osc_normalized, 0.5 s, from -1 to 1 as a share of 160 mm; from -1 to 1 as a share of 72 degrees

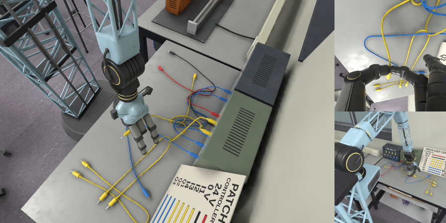R 612 -280 91, 4 -22 -97, 93 -36 12, 0, tips 0 -12 159, 30 95 176, 0 8 161, -30 95 176. Camera 811 -469 712, -15 44 -89, 93 37 3

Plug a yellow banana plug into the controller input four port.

[0.363, 0.657, 0.313, -0.015, 0.021, 0.383, 1.00, 0.000, 0.026, -0.019, 0.000, 0.000, 0.000, 0.000, -0.040, -0.032, 0.000, 0.000, 0.000]
